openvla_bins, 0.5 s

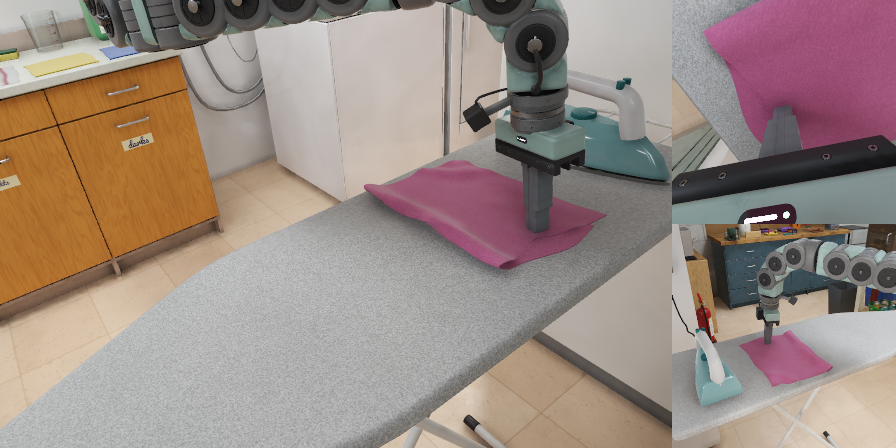R 280 -4 715, 19 85 48, -38 -39 84, 0. Base. Camera 1302, -10 -84 -54

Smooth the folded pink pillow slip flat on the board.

112 132 126 137 135 146 0 128 128 128
